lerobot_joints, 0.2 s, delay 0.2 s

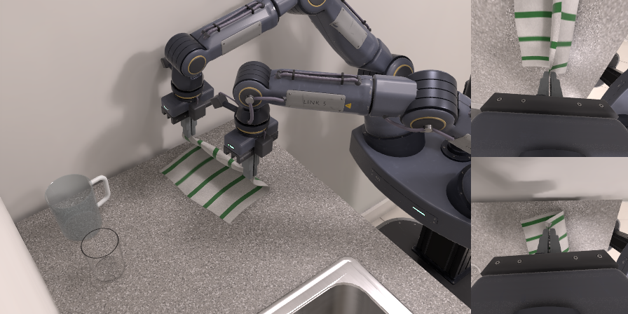R joints 1 36 1 59 -30 84 89, 576 -325 1002, 1 -15 -99, -100 -7 0, 2. L joints -36 62 11 39 -25 90 -37, 541 -132 1001, 5 -3 -100, -99 -17 -4, 3. Torso joints 449. Camera 987 526 1797, -39 -62 -69, -82 57 -5
{"right_j1.pos": 1.4, "right_j2.pos": 36.5, "right_j3.pos": 1.3, "right_j4.pos": 59.1, "right_j5.pos": -29.6, "right_j6.pos": 84.4, "right_j7.pos": 88.7, "right_grip.pos": 2, "left_j1.pos": -35.7, "left_j2.pos": 62.1, "left_j3.pos": 10.8, "left_j4.pos": 39.2, "left_j5.pos": -24.9, "left_j6.pos": 89.8, "left_j7.pos": -36.8, "left_grip.pos": 2, "t1.pos": 448.9}

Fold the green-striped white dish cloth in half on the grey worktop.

{"right_j1.pos": 1.1, "right_j2.pos": 41.4, "right_j3.pos": 1.1, "right_j4.pos": 52.9, "right_j5.pos": -29.6, "right_j6.pos": 85.3, "right_j7.pos": 88.1, "right_grip.pos": 0, "left_j1.pos": -34.7, "left_j2.pos": 65.7, "left_j3.pos": 10.2, "left_j4.pos": 33.5, "left_j5.pos": -25.6, "left_j6.pos": 90.6, "left_j7.pos": -39.6, "left_grip.pos": 5, "t1.pos": 449.0}
